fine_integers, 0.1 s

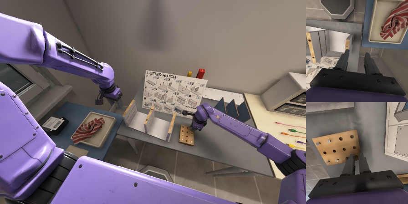R 464 -171 47, 0 0 -100, 100 -2 0, 17. L 411 307 229, 1 0 -100, 13 99 0, 46. Base. Head 14 52. Camera 123 18 698, 60 15 -79, 24 -97 0
46377,-17097,4728,22432,21965,16,1698,41118,30675,22881,2014,31294,-15,4612,0,0,0,2462,9082

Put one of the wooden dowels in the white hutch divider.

46296,-17127,4717,22434,21966,14,0,41121,30676,22875,2014,31295,-17,4612,-7,-1,0,2463,9082
